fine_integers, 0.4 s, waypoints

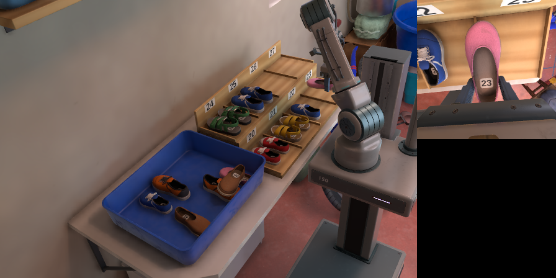R -347 -268 103, -1 2 -100, -100 2 1, 50. Base. Camera 1165 313 1076, -59 -53 -61, -59 80 -12
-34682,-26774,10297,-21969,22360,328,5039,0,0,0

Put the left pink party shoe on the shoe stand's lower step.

-34539,-26779,10371,-21986,22374,337,4045,-3852,7,-62
